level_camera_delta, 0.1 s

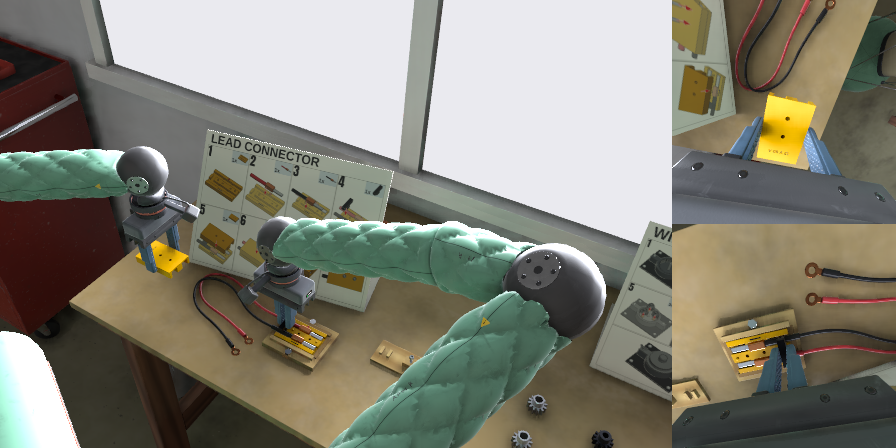R -85 953 814, 0 100 0, -85 0 53, 9. L -335 865 902, 0 100 0, -52 0 -86, 55. Base. Camera 1858, 1 65 76, 100 -1 0

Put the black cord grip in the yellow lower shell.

R499502500500500500492 L500500500500500500490 B500500500
